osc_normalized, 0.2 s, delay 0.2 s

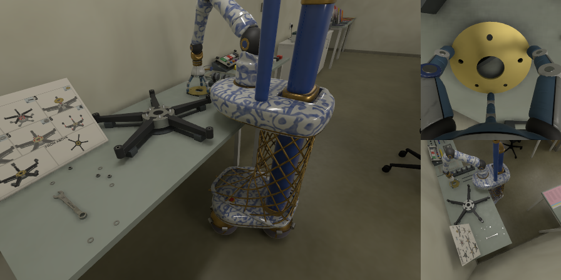R 495 -153 807, 0 0 -100, -43 90 0, 137, tips 0 -76 147, 66 38 147, -66 38 147. Base. Camera -346 875 1296, 49 -66 -56, -82 -58 -3

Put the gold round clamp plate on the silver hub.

[0.001, 0.000, -0.010, 0.000, 0.000, 0.000, -0.78, 0.000, 0.043, 0.001, -0.025, -0.010, -0.003, 0.027, -0.014, -0.003, 0.000, 0.000, 0.000]
